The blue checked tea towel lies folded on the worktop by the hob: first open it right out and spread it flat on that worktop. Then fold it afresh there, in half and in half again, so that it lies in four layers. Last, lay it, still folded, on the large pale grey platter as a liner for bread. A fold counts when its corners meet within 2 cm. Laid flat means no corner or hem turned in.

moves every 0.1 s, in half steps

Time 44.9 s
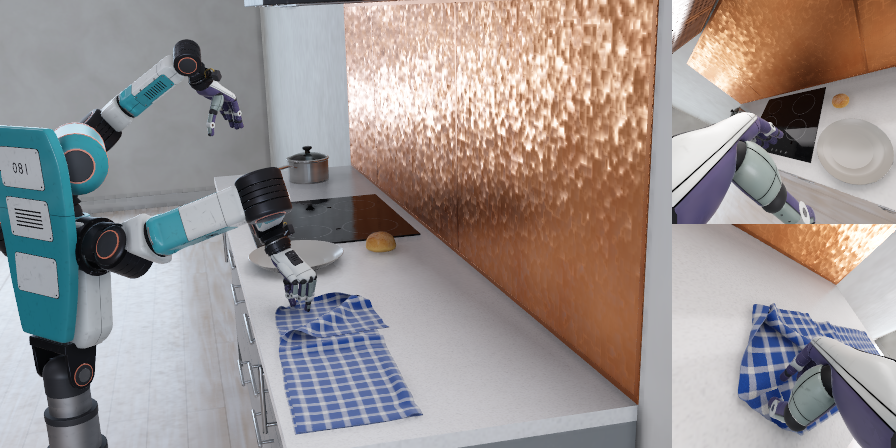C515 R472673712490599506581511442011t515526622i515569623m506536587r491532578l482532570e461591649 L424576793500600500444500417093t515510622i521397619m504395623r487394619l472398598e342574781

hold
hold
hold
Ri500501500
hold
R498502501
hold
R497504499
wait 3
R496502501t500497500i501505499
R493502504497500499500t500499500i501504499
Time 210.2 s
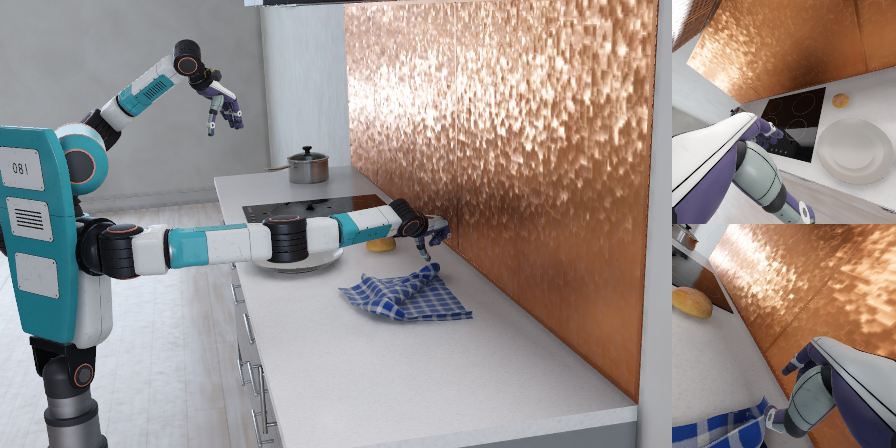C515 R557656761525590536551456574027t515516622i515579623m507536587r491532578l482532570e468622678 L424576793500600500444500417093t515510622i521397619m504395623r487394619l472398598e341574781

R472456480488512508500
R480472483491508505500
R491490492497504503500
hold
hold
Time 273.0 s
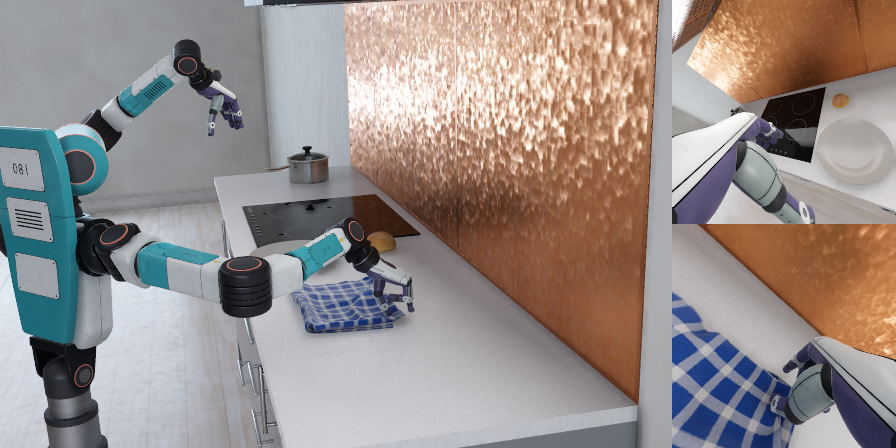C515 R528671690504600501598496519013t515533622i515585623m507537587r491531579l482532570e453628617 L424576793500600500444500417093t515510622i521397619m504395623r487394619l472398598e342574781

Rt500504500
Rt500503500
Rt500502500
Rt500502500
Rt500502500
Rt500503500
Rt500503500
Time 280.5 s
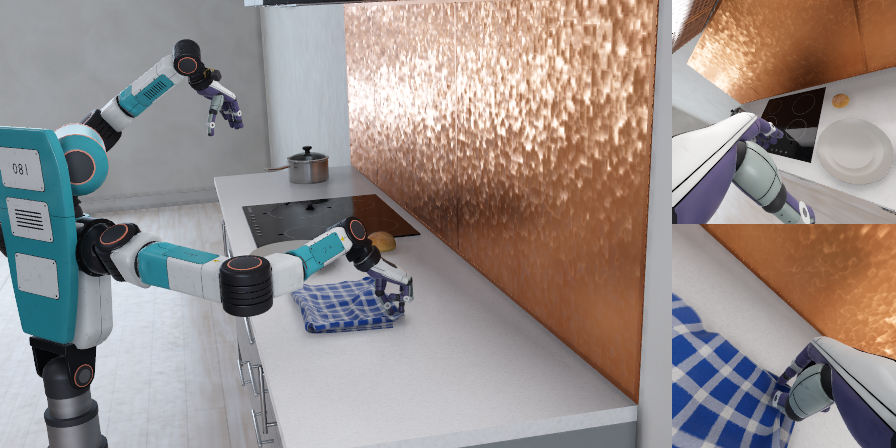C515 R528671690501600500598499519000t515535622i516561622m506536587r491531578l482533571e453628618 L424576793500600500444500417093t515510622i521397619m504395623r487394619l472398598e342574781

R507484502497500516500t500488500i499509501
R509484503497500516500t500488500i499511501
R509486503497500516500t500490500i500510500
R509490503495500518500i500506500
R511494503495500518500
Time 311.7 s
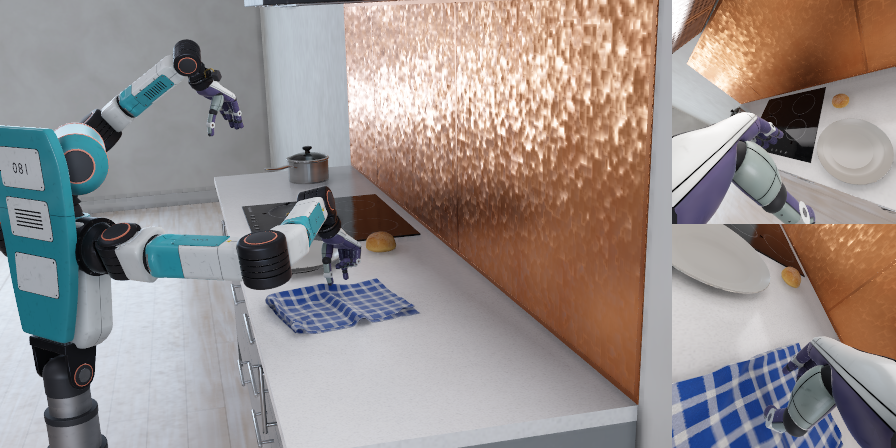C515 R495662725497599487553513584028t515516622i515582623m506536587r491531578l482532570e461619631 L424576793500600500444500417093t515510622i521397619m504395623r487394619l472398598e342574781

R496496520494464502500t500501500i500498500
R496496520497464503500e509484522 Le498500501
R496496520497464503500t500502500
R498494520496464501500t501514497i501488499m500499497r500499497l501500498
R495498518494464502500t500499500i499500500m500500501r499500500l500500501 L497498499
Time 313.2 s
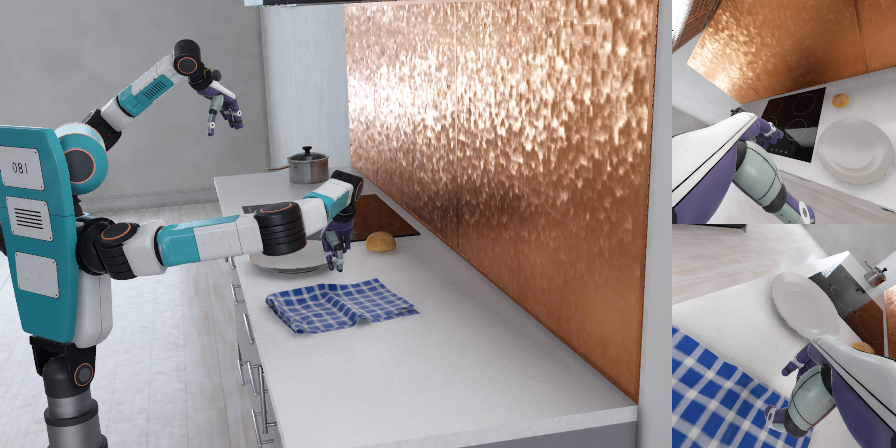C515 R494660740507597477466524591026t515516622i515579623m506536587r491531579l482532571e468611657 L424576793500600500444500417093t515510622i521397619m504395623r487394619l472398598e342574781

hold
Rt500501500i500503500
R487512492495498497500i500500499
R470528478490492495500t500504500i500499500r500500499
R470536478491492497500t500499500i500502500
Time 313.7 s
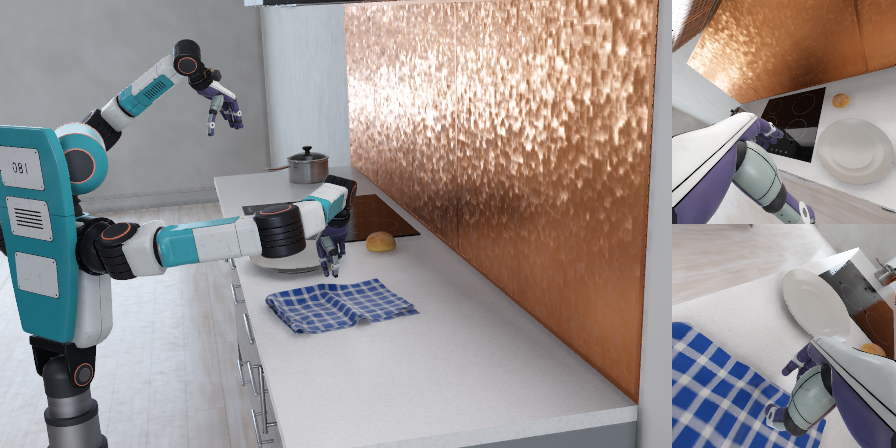C515 R490663737511596473464529589024t515518622i515579623m506536587r491531579l482532570e467612655 L424576793500600500444500417093t515510622i521397619m504395623r487394619l472398598e341574781

R481536487493496498500t500499500i500499500
R492538494t500503500i500493500m500500499r500500499l501500500
R497536497500498500500t500498500i500502500m500501500
R499524496t500501500i500501500m500500501
R501510497t500502500i500498500m500500501
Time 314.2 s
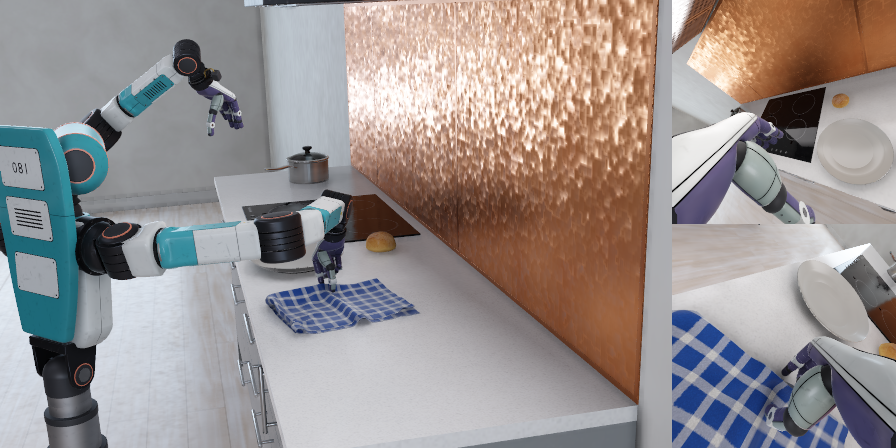C515 R488672736512595472463530588025t515518622i515579623m506537587r491531578l482532570e468614653 L424576793500600500444500417093t515510622i521397619m504395623r487394619l472398598e341574781

Ri500499500
Rm500500499
Ri499500500
Rt500503500i500496500
R501504496t500502500i500502500
Rt500502500i500498500
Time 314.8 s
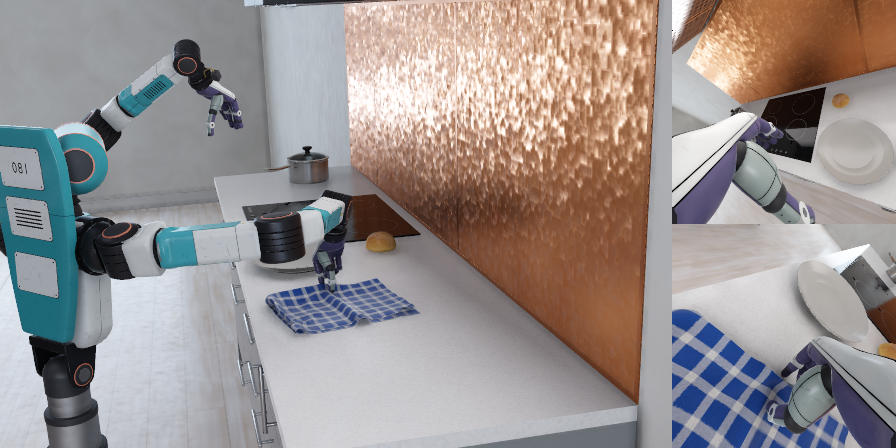C515 R488672736511595472463530588019t515522622i515576623m506537587r491531578l482532570e467615653 L424576793500600500444500417093t515510622i521397619m504395623r487394619l472398598e341574781

Ri500495499
Rt500499500i500491499
Rt500503500i500494500
Rt500504499i500497500
Rt501515496i502487498m500498497r500499496l501500498
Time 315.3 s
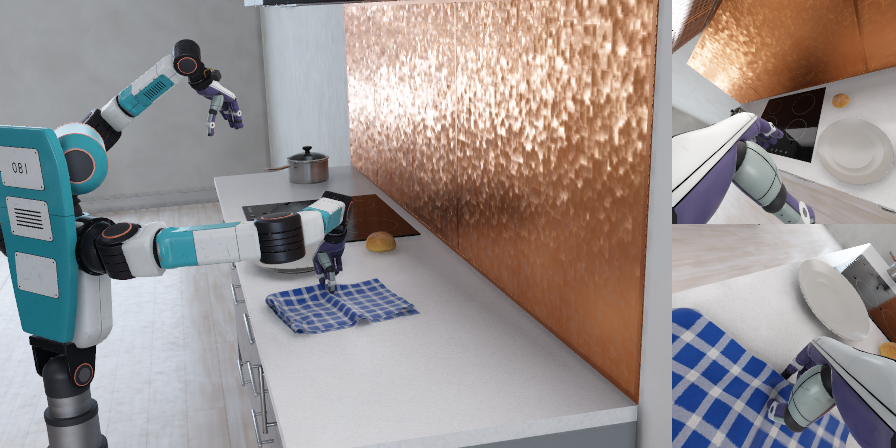C515 R488672735511595472463530588012t515526621i515568623m506536586r491531578l482532570e467615653 L424576793500600500444500417093t515510622i521397619m504395623r487394619l472398598e341574781

R500502500t502522493i503478494m500498496l501499496
Rt502521493i503479494m500498496r500499496l502499496
Rt502516494i503483494m500498496r500499496l502499496
Rt502516493i503483493m500498496r500499496l502500496
R499500498t502517492i503482492m500499496r500499496l501499496
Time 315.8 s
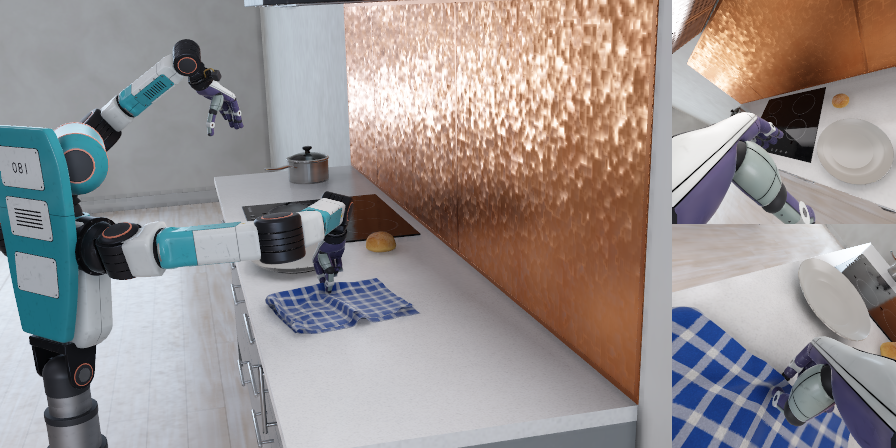C515 R488673735512595472463531588000t517539618i518554620m506533580r492530572l484531563e467615653 L424576793500600500444500417093t515510622i521397619m504395623r487394619l472398598e341574781

Rt501519491i502480491m500499496r500499496l501499496
R499502498t502519491i503479491m501499496r500499496l500500497
Rt502520491m501499496r500499496
R499500498t502521491i504477490m500499496r500499496l500501499
R501502502t503524490i505474488m500500496r500500496l500501498
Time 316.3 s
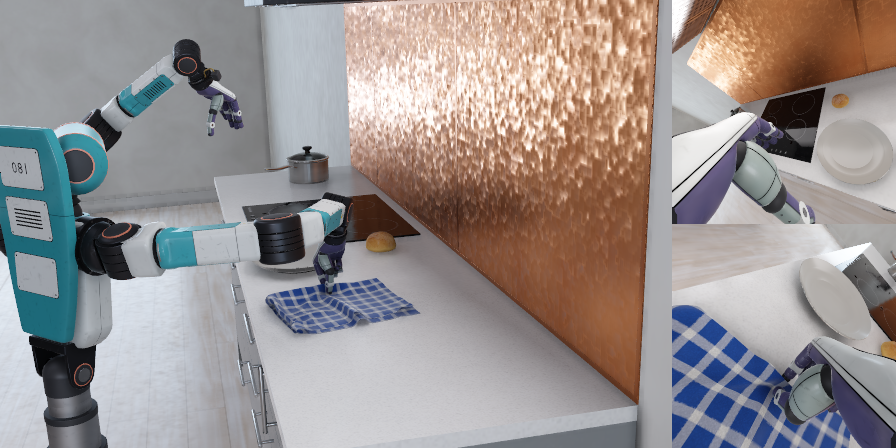C515 R489673735512595472463531588000t516541619i517556621m507532573r492528567l483530558e467615652 L424576793500600500444500417093t515510622i521397619m504395623r487394619l472398598e342574781

R499502504t503526488i505472486
R497500505t503526487i506471485m500501498r500500497
R497500503i506470485m500501498r500500497
hold
Rm500500499
L501500497
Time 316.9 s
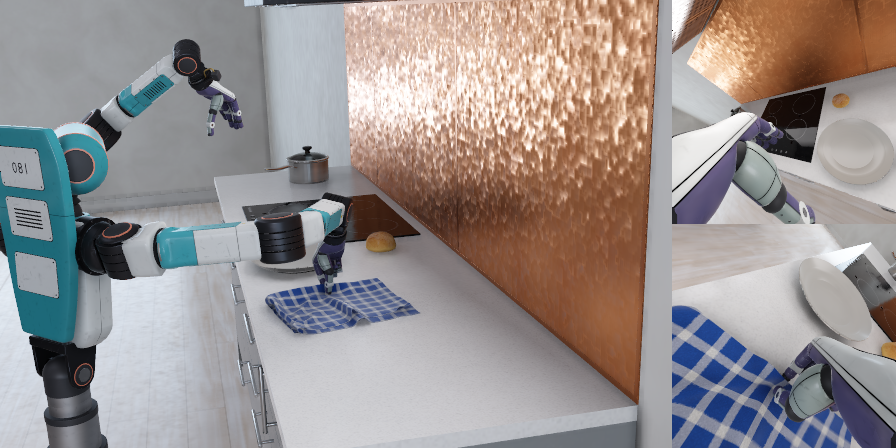C515 R488673736512595472463531588000t516542619i517557621m507533570r492528565l483531556e468615654 L424576793500600500444500417093t515510622i521397619m504395623r487394619l472398598e341574781

hold
hold
hold
R495498510
R492496521
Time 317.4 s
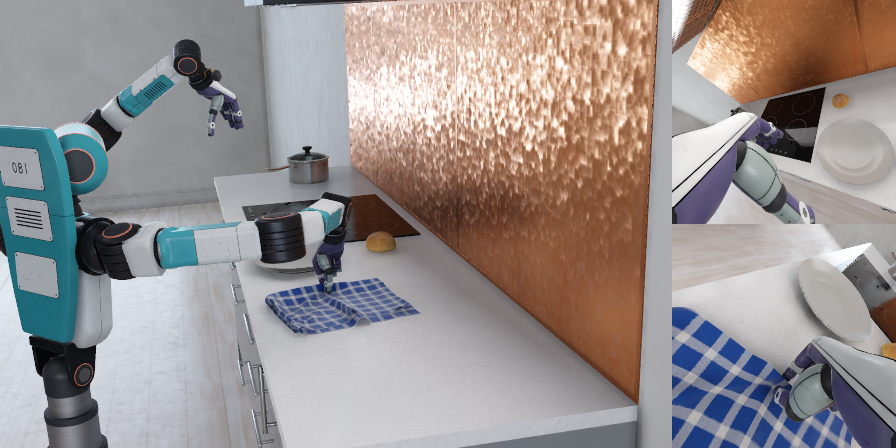C515 R488673737512595472462531587000t516542619i517557621m507533570r492528564l483531556e468615654 L424576793500600500444500417093t515510622i521397619m504395623r487394619l472398598e342574781

R490496528
R490498526 L498498501
R492498515
hold
hold
hold
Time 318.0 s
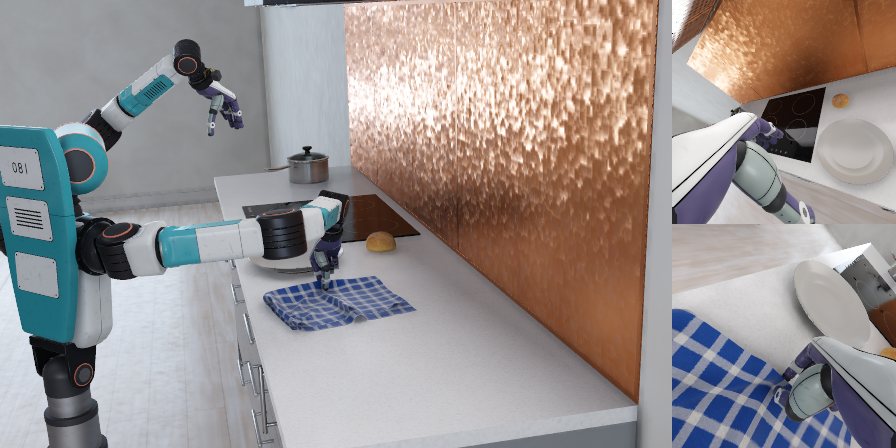C515 R486673741512595472463531588000t516542619i517557621m507533570r492528564l483531556e468614658 L424576793500600500444500417093t515510622i521397619m504395623r487394619l472398598e342574781

R501484497
R504468492
R506460487
R508460485
R508460480e496486487
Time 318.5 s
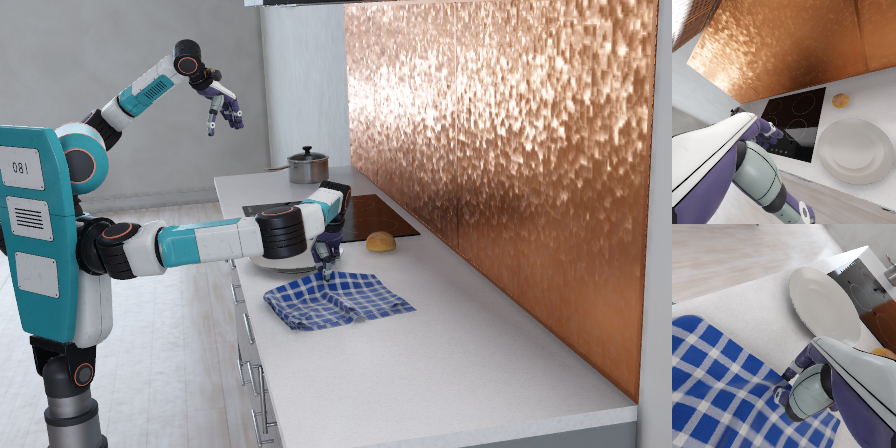C515 R487667740512595472463530588000t516542619i517557621m507533570r492528564l483531556e468613656 L424576794500600500444500417093t515510622i521397619m504395623r487394619l472398598e341574781

R509456476e494482483
R509456476e497492484 L500500500
R510460478e498496488 L502500499
R508476485e498494492
R502492493
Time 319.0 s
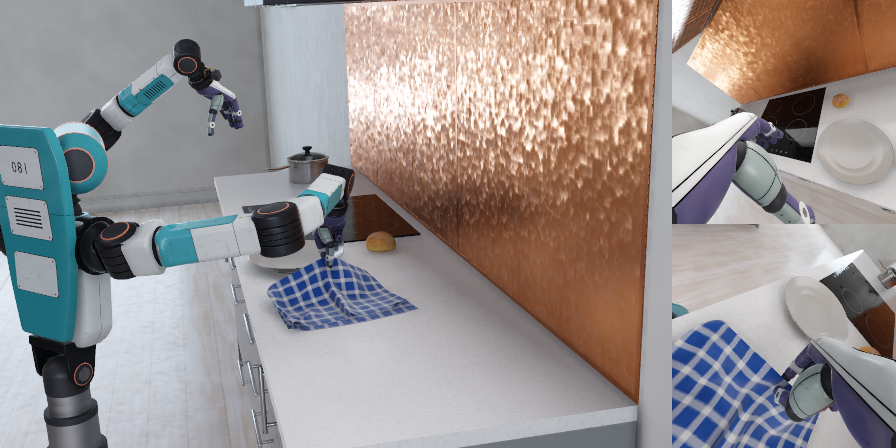C515 R490655734512595472463530588000t516542619i517557621m507533570r492528564l483531556e467610653 L424576793500600500444500417093t515510622i521397619m504395623r487394619l472398598e342574781

hold
hold
R496498501
hold
hold
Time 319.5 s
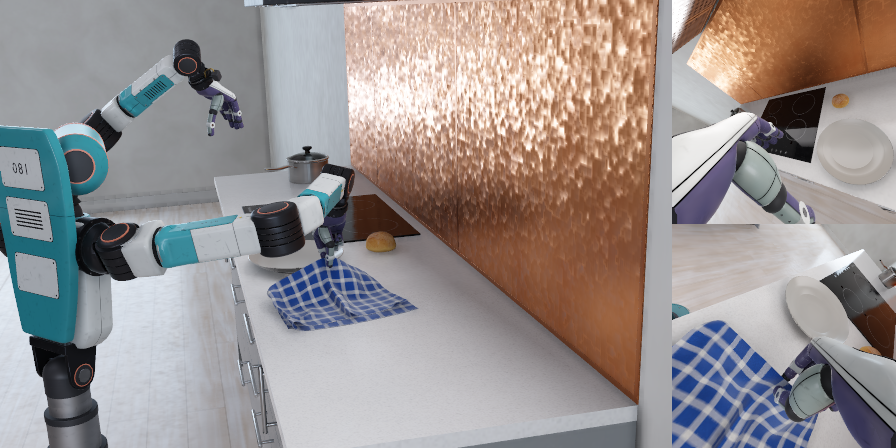C515 R490655734512595472463531588000t516542619i517557621m507533570r492528564l483531556e467610653 L424576793500600500444500417093t515510622i521397619m504395623r487394619l472398598e342574781

hold
hold
R503484491
R509470482503500501500
R510464480505500503500
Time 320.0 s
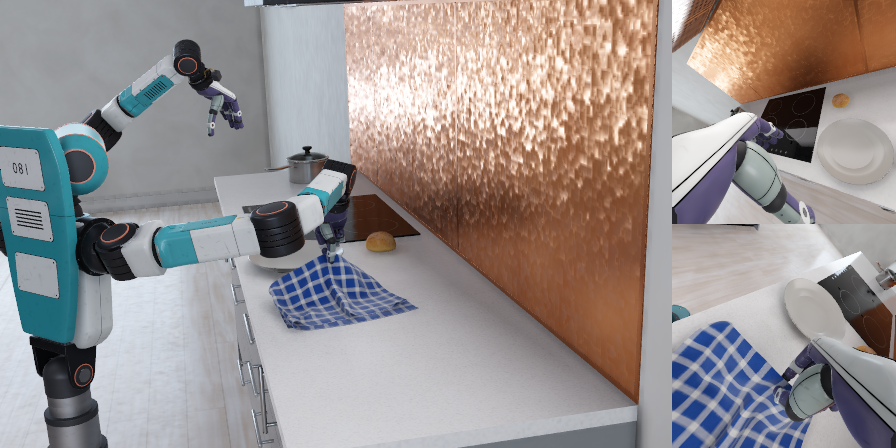C515 R491651731511596473462529588000t516542619i517557621m507533570r492528564l483531556e467610652 L424576793500600500444500417093t515510622i521397619m504395623r487394619l472398598e342574781

R508464480505500503500
R508464480
R508464480504500501500
R508464480505500503500
R508468480
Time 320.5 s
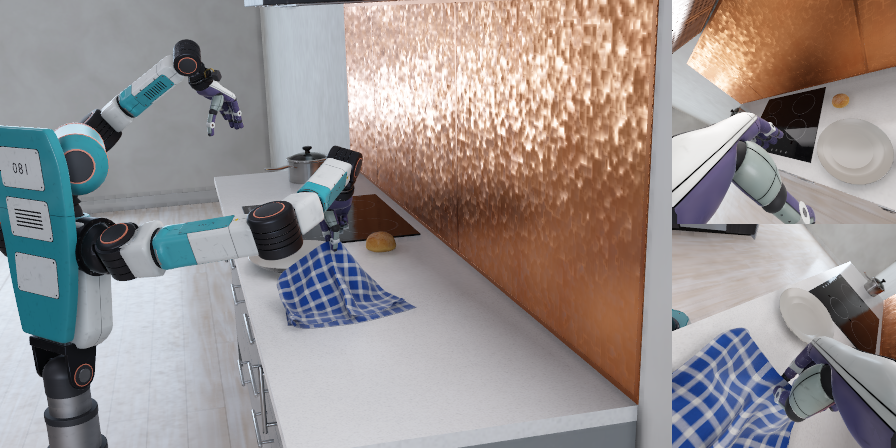C515 R493642726509597477462525589000t516542619i517557621m507533570r492528564l483531556e466609648 L424576793500600500444500417093t515510622i521397619m504395623r487394619l472398598e342574781

R506480487
R501492496502500499500
hold
R500498500500500500500
hold
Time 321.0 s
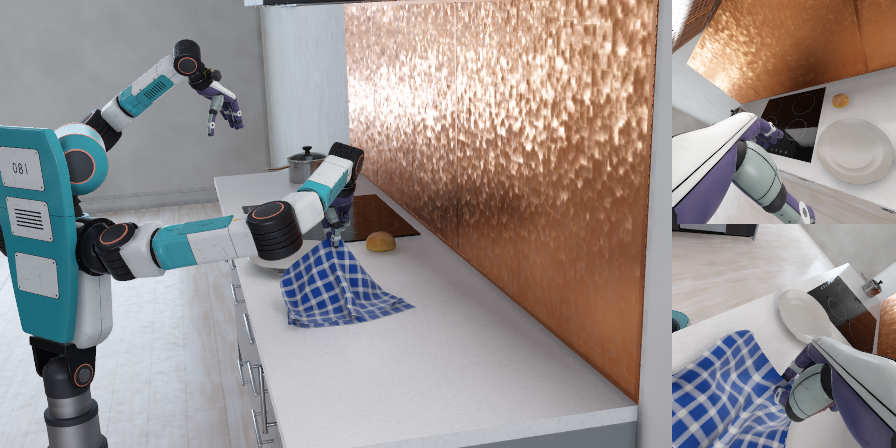C515 R494640725509597478462524589000t516542619i517557621m507533570r492528564l483531556e466609647 L424576793500600500444500417093t515510622i521397619m504395623r487394619l472398598e342574781

hold
hold
hold
R493516511497500499500
R487532523
R486540528495500497500
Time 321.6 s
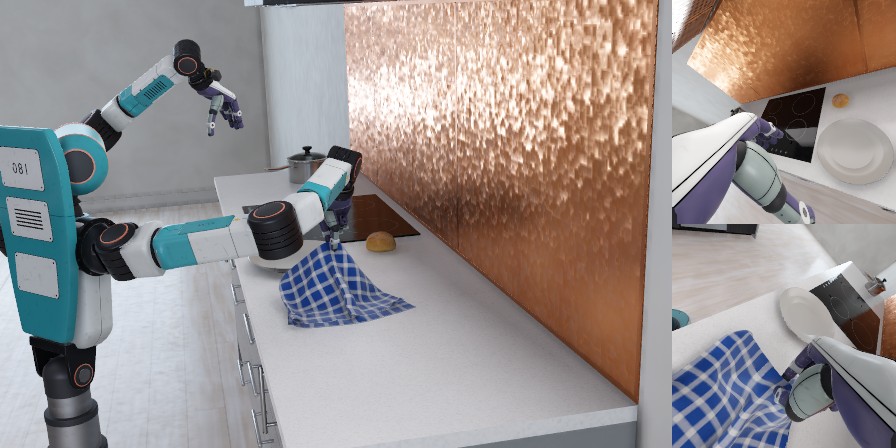C515 R493643727510597477462525589000t516542619i517557621m507533570r492528564l483531556e466610649 L424576793500600500444500417093t515510622i521397619m504395623r487394619l472398598e342574781

R487538525495500497500
R485538526495500497500e504498520
R485536526495500497500e501494516
R487534523495500497500
R489534525492500496500
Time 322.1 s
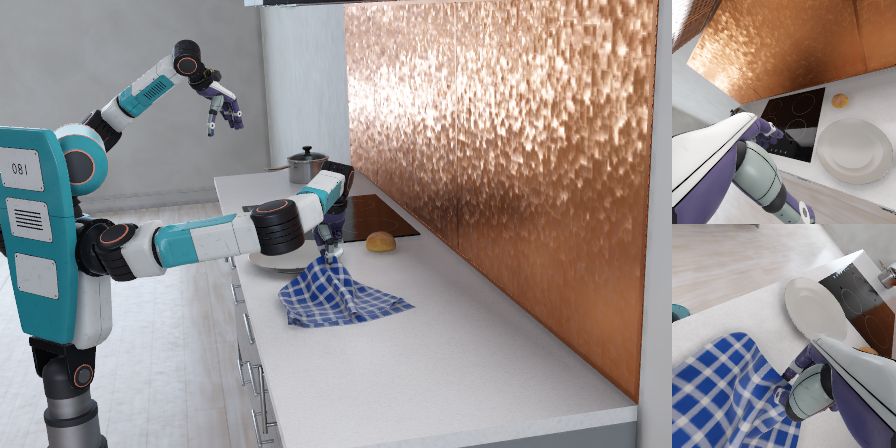C515 R489654734512595471463531587000t516542619i517557621m507533570r492528564l483531556e467609654 L424577793500600500444500417093t515510622i521397619m504395623r487394619l472398598e342574781

R488534527491500497500
R487532525490500495500
R488532523490500495500
R488530523490500495500
R490530522490500495500
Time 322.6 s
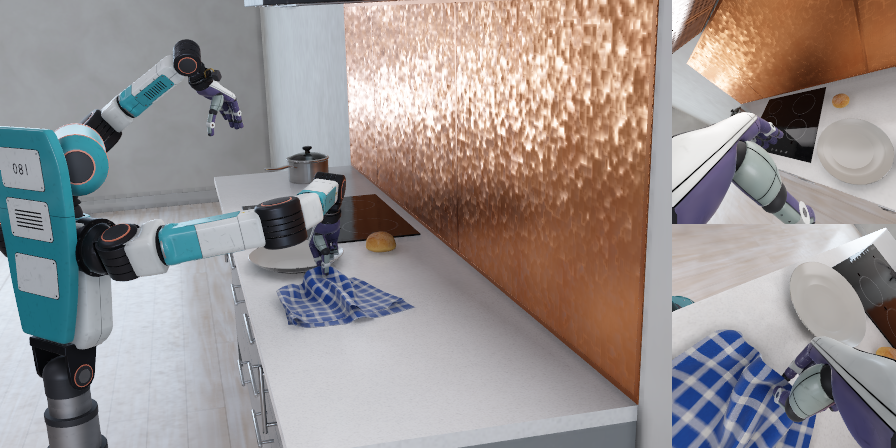C515 R487664741516591462464541584000t516542619i517557621m507533570r492528564l483531556e468609663 L424576793500600500444500417093t515510622i521397619m504395623r487394619l472398598e342574781

R491528518488500495500 L499498498
R492526513488500495500
R494524513487500494500
R494524514487500494500
R494522513490500495500
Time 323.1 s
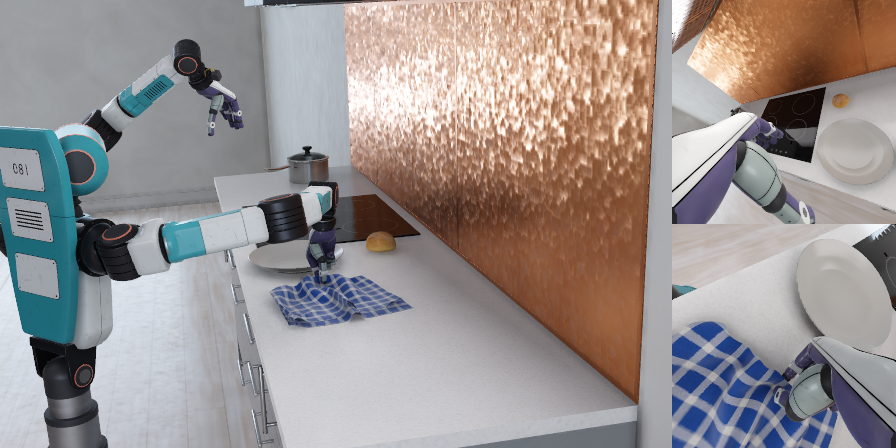C515 R485671745520585451467553578000t516542620i517557621m507533570r492528564l483531556e468610673 L424576793500600500444500417093t515510622i521397619m504395623r487394619l472398598e342574781

R496514508492500496500
R497504503497500499500
hold
R499498498
hold
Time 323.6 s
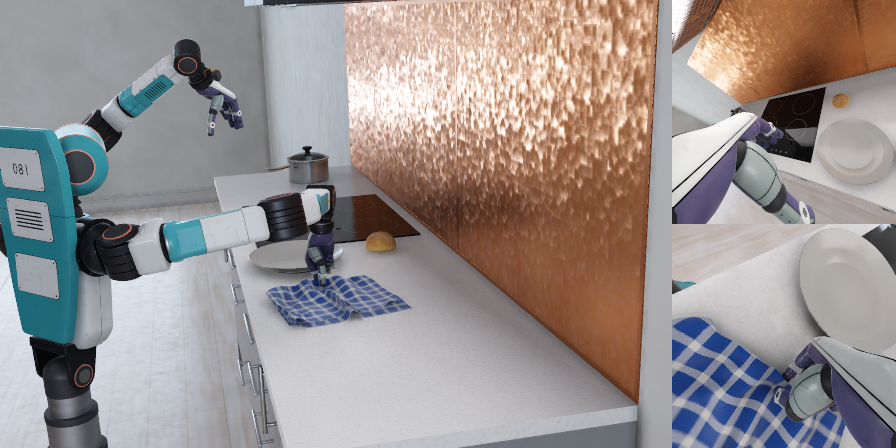C515 R484673746521583448467556576000t516542620i517557621m507533570r492528564l483531556e468610676 L424576793500600500444500417093t515510622i521397619m504395623r487394619l472398598e342574781

hold
hold
R496500501505500503500t503522489i505473488m500500502r500501500l500500502
R497500503512500505500t501511496i503485495m500501508r500500503l501499505
R499500498514500506500t500497501i500499500m499502512r499501507l500501511
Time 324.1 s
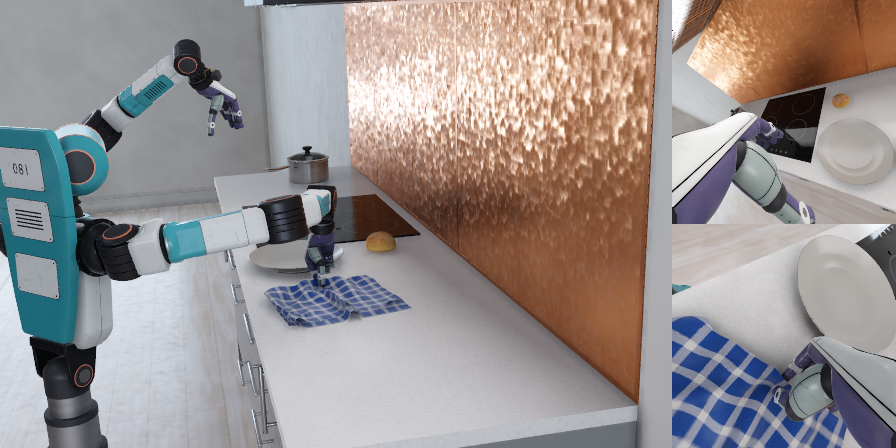C515 R484673747519586453466551579000t516541620i518557621m507533575r492529567l483530559e468610674 L424576793500600500444500417093t515510622i521397619m504395623r487394619l472398598e342574781

R501496496514500506500t499495502i499502500m499502509r499501506l499501512
R502496493513500506500t499491502i498506501r500501504
R502496493513500506500t499495502i499504501m500502507r500501503l500501506e500500475
R501496491514500506500t499495501i499504501r500501503l501501502
R503496491514500504500t500499500i500502500r499501503l501501502
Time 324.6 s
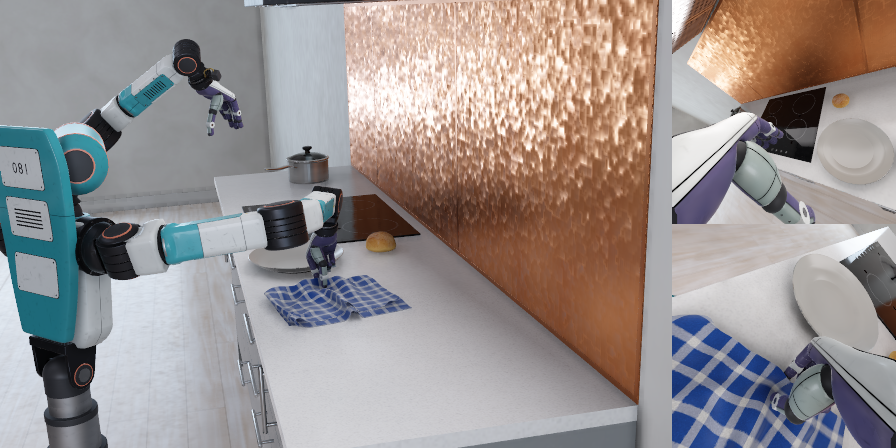C515 R484672746515593465464538585001t515533623i516562622m506536587r492531576l482532570e468612666 L424576793500600500445500417093t515510622i521397619m504395623r487394619l472398598e341574781

R503498491512500505500t500497499i499504500m500501501
R504498492513500506500t500499499i500501500 L501500502
R504498492510500505500t500496500i499503501 L500500500
R502496493505500503500t500495500i499504501
R501496496503500501500t500492500i499507500
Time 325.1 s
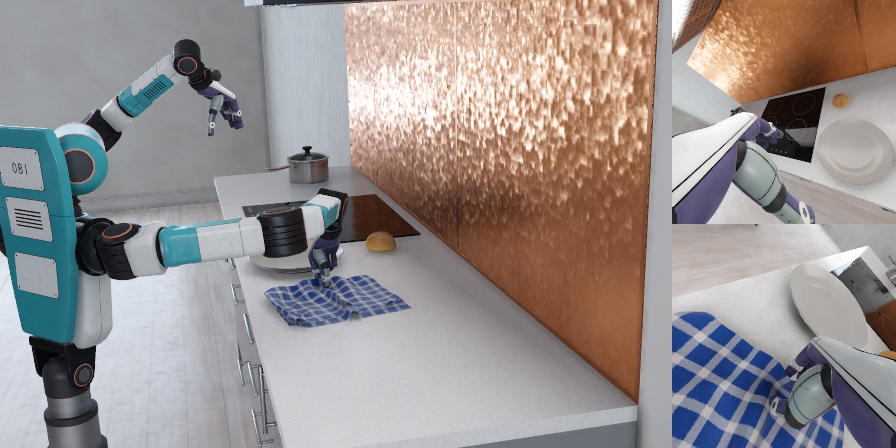C515 R485672744511596473462529588009t515528622i515567623m506537587r491531578l481532571e468614660 L424576793500600500444500417093t515510622i521397619m504395623r487394619l472398598e342574781

R503498495t500498500i500502500
R502498493t500497500i500503500
R500494494t500495500i500505500
R503482491t500492500i500508500
R507470483
